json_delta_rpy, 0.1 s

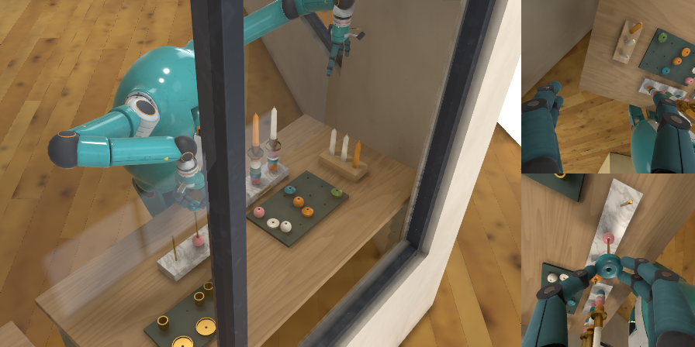R 259 -318 223, -1 12 -99, -99 -14 0, 31, tips 0 -25 145, 12 26 147, -12 21 146. L 445 367 394, 0 0 -100, 0 -100 0, 126, tips 0 75 145, 12 -74 147, -12 -74 147. Base. Camera 963 -1331 1432, -32 67 -67, 90 44 1

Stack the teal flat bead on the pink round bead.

{"right": {"position": {"x": 0.6, "y": 0.1, "z": -1.1}, "rotation": {"roll": 0.7, "pitch": 0.4, "yaw": 0.0}, "grip": 0.13}}
